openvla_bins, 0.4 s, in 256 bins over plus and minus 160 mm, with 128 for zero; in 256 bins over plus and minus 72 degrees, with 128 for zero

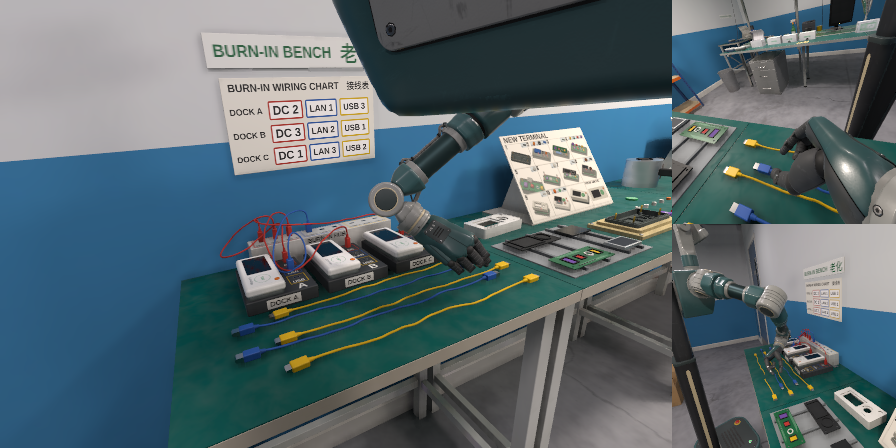R 288 71 640, 68 53 50, 43 27 -86, 13, tips 15 27 124, 15 66 125, 6 44 74, -10 41 66, -21 39 60. Base. Camera 345, -7 -95 -31

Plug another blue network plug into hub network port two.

134 136 134 128 128 128 34 128 128 128 128 128 128 128 128 128 128 128 128 128 128 128 128 128 128
